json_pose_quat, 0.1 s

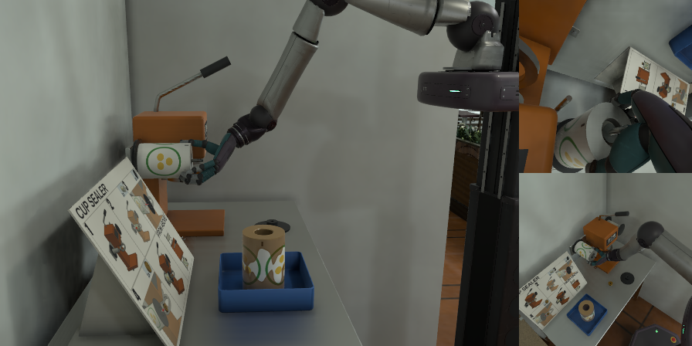R 736 -197 236, 99 -13 3, 9 46 -88, 82, tips 14 2 125, 22 98 125, 4 98 126, -13 94 122, -27 93 108. Base. Camera 837 1015 476, -23 -95 -22, -97 24 0
{"arm": {"position": [0.736, -0.197, 0.236], "rotation": [0.590, -0.321, 0.618, -0.409], "gripper": 0.082, "thumb": [0.014, 0.002, 0.125], "index": [0.022, 0.098, 0.125], "middle": [0.004, 0.098, 0.126], "ring": [-0.013, 0.094, 0.122], "little": [-0.027, 0.093, 0.108]}, "base": [0.000, 0.000, 0.000]}

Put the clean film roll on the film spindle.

{"arm": {"position": [0.742, -0.199, 0.238], "rotation": [0.592, -0.319, 0.616, -0.411], "gripper": 0.067, "thumb": [0.015, 0.063, 0.109], "index": [0.018, 0.062, 0.124], "middle": [0.005, 0.073, 0.123], "ring": [-0.008, 0.081, 0.122]}}
